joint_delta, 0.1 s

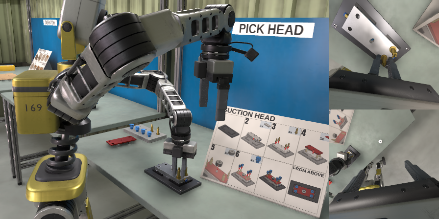R joints 147 56 -123 105 -58 98 -138, 381 -280 376, 0 0 -100, 0 -100 0, 110. L joints 82 14 -104 97 -100 75 -35, 384 2 55, 0 0 -100, 86 -50 0, 21. Torso joints 483. Base. Camera 133 -929 563, 19 94 -27, 98 -19 3

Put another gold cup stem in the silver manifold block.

R500500500501500500500500 L517507513515516515502500 B500500500
